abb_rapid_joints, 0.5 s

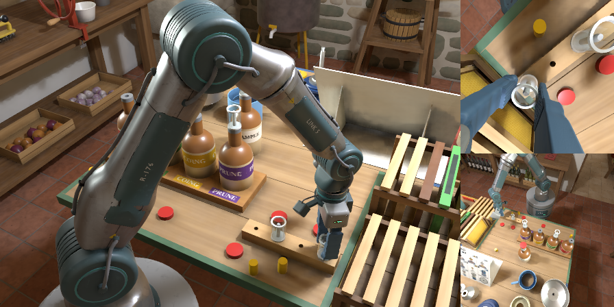R joints 63 28 116 0 36 18, 251 -429 65, 0 0 -100, 99 15 0, 35. Torso joints 89. Base. Camera -410 -293 829, 79 9 -61, 8 -100 -4
MoveAbsJ [62.8,28.3,115.5,0.2,36.1,18.2], vmax, fine, tool0;
g_MoveTo 35.0;
Set_torso [89.1];
Set_base [0.0,0.0,0.0];

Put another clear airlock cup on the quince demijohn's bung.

MoveAbsJ [62.8,28.0,115.3,0.2,36.7,18.2], vmax, fine, tool0;
g_MoveTo 25.0;
Set_base [0.0,-0.3,0.0];
